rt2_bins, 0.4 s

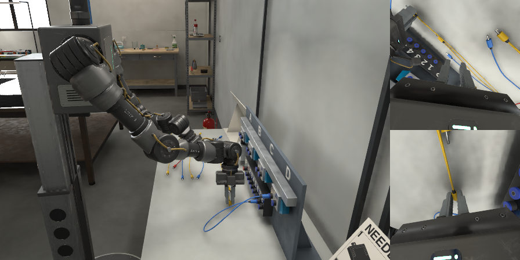R 568 -168 28, -3 -27 -96, 99 -14 0, 12. L 511 39 115, 57 -20 -79, -23 89 -39, 24. Base. Camera 266 -1132 731, 15 92 -37, 99 -16 0

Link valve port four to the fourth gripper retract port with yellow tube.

0 93 124 144 125 129 148 255 128 128 128 128 128 128 200 128 128 128
